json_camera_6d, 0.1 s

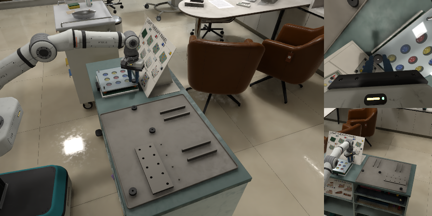R -149 -150 1236, -1 75 66, -97 -17 18, 27. Base. Camera 781, 1 -75 -66
{"arm": {"position": [-0.149, -0.150, 1.236], "rotation": [-0.248, 0.637, -0.729, -0.969, -0.174, 0.178], "gripper": 0.027}, "base": [0.000, 0.000, 0.000]}

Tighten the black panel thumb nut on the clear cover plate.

{"arm": {"position": [-0.149, -0.150, 1.237], "rotation": [-0.437, 0.590, -0.680, -0.900, -0.299, 0.319], "gripper": 0.000}, "base": [0.000, 0.000, 0.000]}
